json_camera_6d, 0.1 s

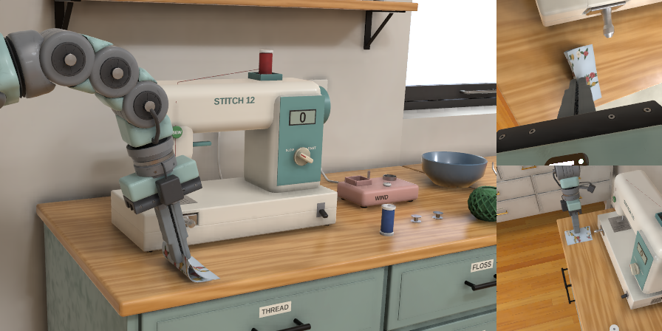R -108 137 1076, 21 92 34, 85 -34 40, 2. Camera 407, 3 -98 -22
{"arm": {"position": [-0.108, 0.137, 1.076], "rotation": [-0.483, -0.209, 0.850, 0.851, -0.340, 0.399], "gripper": 0.002}}

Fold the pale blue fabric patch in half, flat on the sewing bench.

{"arm": {"position": [-0.117, 0.144, 1.073], "rotation": [-0.483, -0.206, 0.851, 0.802, -0.494, 0.336], "gripper": 0.006}}
